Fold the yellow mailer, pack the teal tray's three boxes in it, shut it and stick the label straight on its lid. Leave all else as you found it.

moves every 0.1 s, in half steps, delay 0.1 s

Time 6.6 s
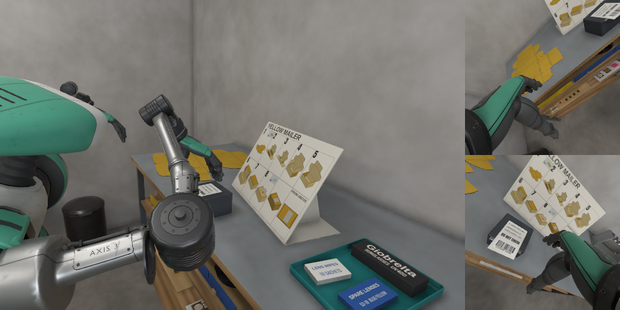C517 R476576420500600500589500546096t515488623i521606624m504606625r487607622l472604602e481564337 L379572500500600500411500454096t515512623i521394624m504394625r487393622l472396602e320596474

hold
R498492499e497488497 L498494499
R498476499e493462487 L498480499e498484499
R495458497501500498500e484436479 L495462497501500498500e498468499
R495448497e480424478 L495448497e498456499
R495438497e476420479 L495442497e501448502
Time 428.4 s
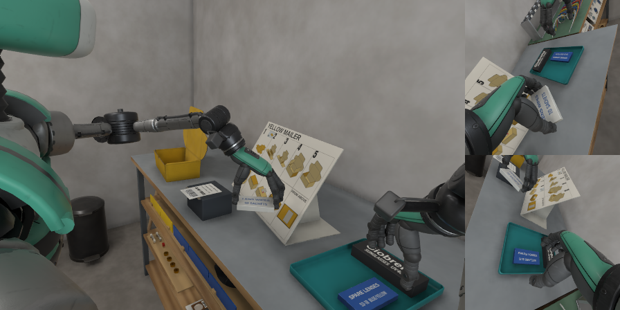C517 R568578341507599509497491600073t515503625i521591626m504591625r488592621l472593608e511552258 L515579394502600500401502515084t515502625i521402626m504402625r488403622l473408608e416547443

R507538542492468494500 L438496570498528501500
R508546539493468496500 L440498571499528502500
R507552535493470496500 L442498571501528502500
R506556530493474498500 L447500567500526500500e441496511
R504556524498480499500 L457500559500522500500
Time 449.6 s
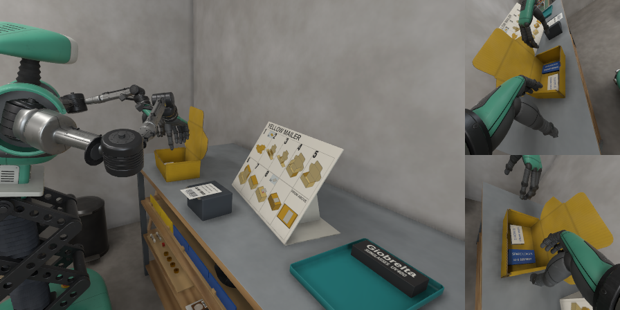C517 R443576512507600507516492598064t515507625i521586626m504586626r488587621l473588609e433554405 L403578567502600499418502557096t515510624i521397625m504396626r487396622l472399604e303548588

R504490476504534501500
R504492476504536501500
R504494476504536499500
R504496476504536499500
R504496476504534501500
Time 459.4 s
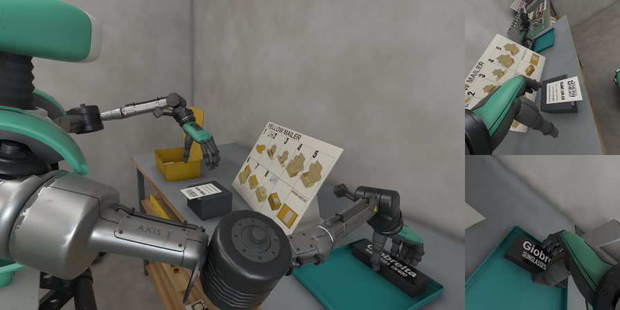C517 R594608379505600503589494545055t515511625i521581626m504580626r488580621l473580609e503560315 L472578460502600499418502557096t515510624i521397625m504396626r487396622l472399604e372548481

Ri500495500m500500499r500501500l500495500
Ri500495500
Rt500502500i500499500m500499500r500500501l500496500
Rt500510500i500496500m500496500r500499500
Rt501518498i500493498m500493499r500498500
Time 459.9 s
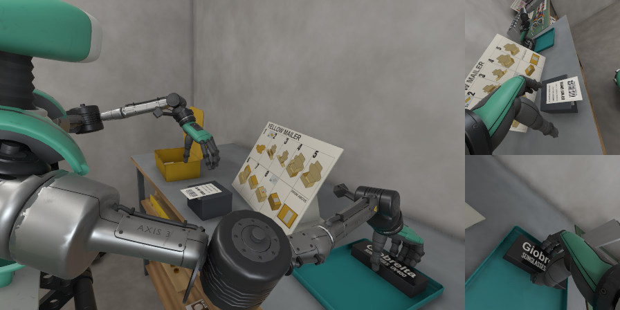C517 R594608379505600503589494545054t515508625i521577626m504578625r488579622l473574609e503560315 L472578460502600499418502557096t515510624i521397625m504396626r487396622l472399604e372548481

Rt501522497i500489498m500493498r500497499
hold
R499496498t501521497i499487498m500491498l500498500
R499488498
R498478499t500521497
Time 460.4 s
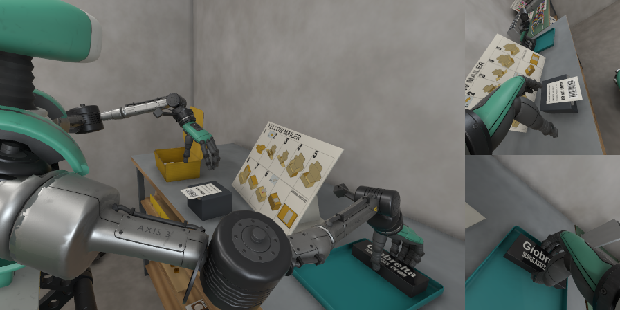C517 R594608379505600502589494545050t516512624i521577625m504577625r488577621l473573609e503560315 L472578460502600499418502557096t515510624i521397625m504396626r487396622l472399604e372548481

R498464499m500492499
R495454497e505478488
R484442496
R471436493
R451438488501500502500
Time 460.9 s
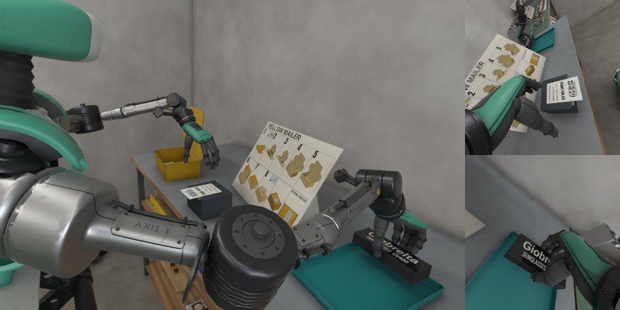C517 R592597378506600503589494545050t516511624i521576625m504576626r487577621l473572609e504556312 L472578460502600499418502557096t515510624i521397625m504396626r487396622l472399604e372548481

R434440484
R420450486
R413458492
R407466501
R405470508e489488457
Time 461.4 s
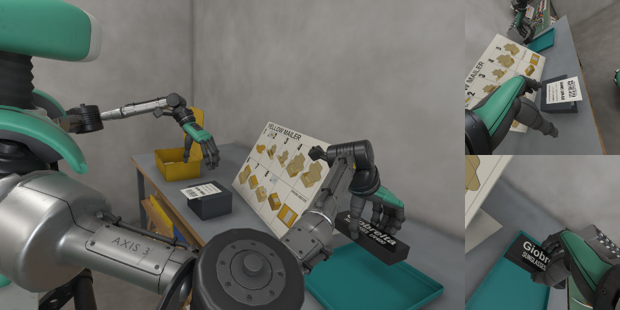C517 R576585375506600503589494544050t516511624i521576625m504576626r487577621l473572609e502554296 L472578460502600499418502557096t515510624i521397625m504396626r487396622l472399604e372548481

R407478514
R408480520
R410484528
R411486531
R413488537
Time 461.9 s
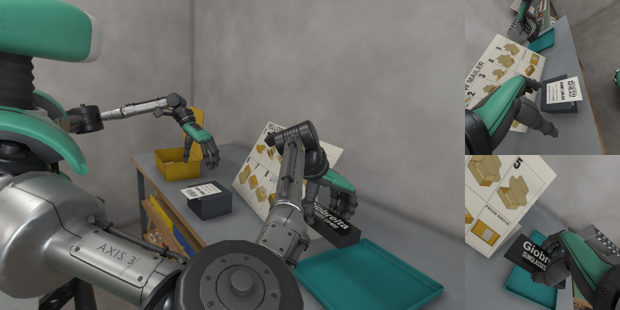C517 R550579380505600503589494544050t516512624i521576625m504576626r487577621l473572609e499552288 L472578460502600499418502557096t515510624i521397625m504396626r487396622l472399604e372548481

R416490542
R425492544t499521497i500488498r500498500e510500532
R433494544
R446498539
R459502533
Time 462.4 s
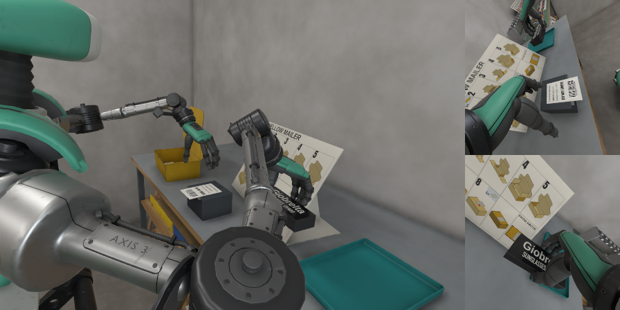C517 R530577391505600503589494545050t515511624i521576625m504576626r487577621l473572609e501553294 L472578460502600499418502557096t515510624i521397625m504396626r487396622l472399604e372548481

R472502526
R478500518
R488498509
R495498503
hold
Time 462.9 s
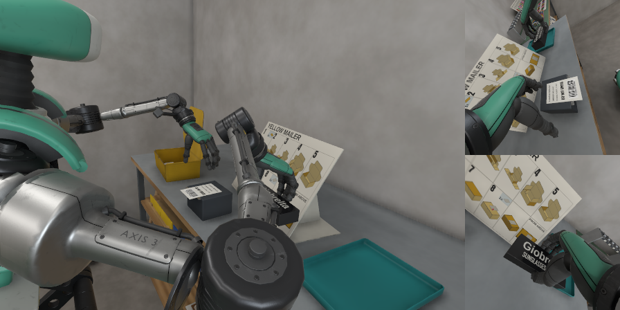C517 R524577395505600503589495545050t515512624i521576625m504576626r487577621l473572609e503554301 L472578460502600499418502557096t515510624i521397625m504396626r487396622l472399604e372548481

hold
hold
B500503500
B500509500
B499517500
B499524500
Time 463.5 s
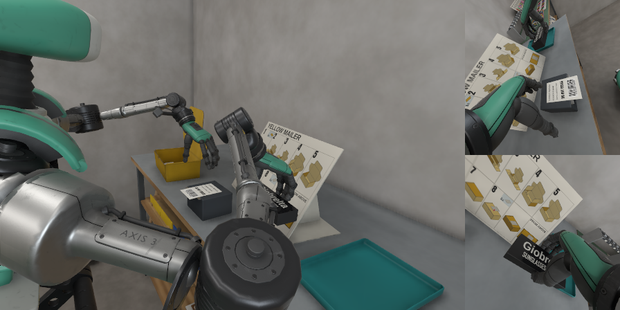C517 R523577397504600503589495545050t515512624i521576625m504576626r487577621l473572609e502554302 L471578461502600499418502557096t515510624i521397625m504396626r487396622l472399604e371548482

B498531500
B498537500
B498543500
B498548500
B498553500
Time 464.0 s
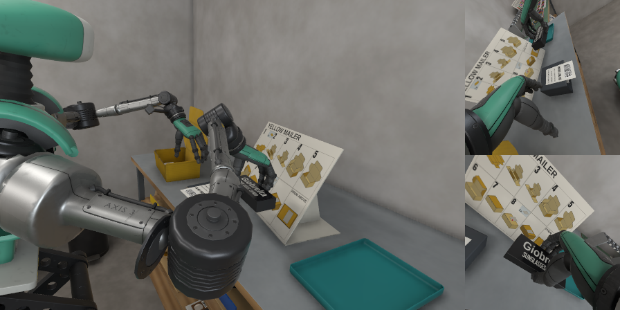C517 R512577412505600503589495545050t515512624i521576625m504576626r487577621l473572609e492554316 L460578476502600499418502557096t515510624i521397625m504396626r487396622l472399604e361548496

B498558500
B497561500
B497564500
Rm501491497 B497566500
B497567500
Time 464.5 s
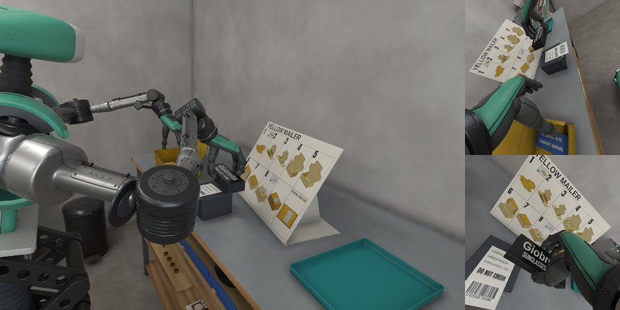C517 R494577438505600503589495545050t515512624i521576625m504576626r487577621l473572609e474554340 L442578502502600499418502557096t515510624i521397625m504396626r487396622l472399604e343548520

B497567501
B497567501
B497566500
B497564500
B497561500
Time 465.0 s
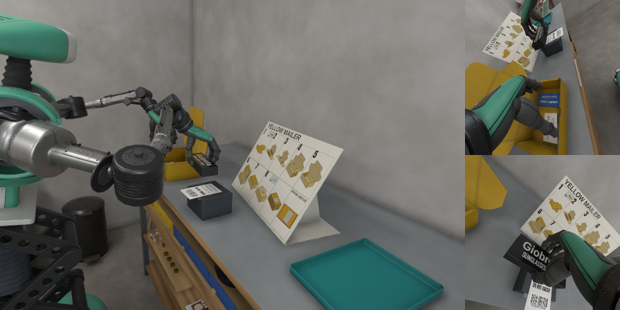C517 R473577466505600503589495545050t515511624i521576625m504576625r487577621l473572609e454554369 L421578530502600499418502557096t515510624i521397625m504396626r487396622l472399604e323548549

B497557500
B498553500
B498548500
B498543500
B498537500
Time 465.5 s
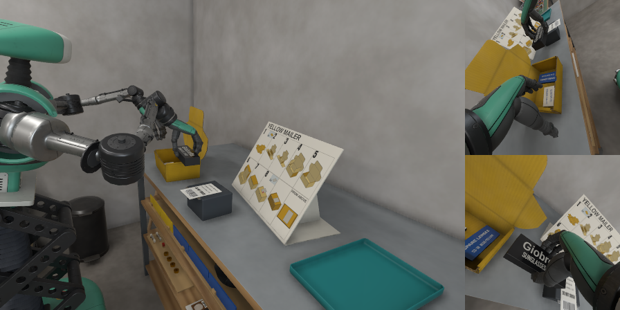C517 R457577489505600502589495545050t515511624i521576625m504576625r487577621l473572609e437554392 L405578553502600499418502557096t515510624i521397625m504396626r487396622l472399604e306548572

B499530500
B499523500
B499517500
B499510500
hold
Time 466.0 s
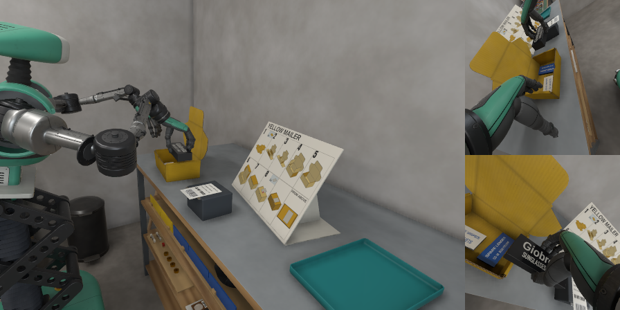C517 R449577500505600502589495545050t515511624i521576625m504576625r487577621l473572609e428554404 L397578564502600499418502557096t515510624i521397625m504396626r487396622l472399604e297548584

hold
hold
hold
hold
R496498507 L499494502500498500500
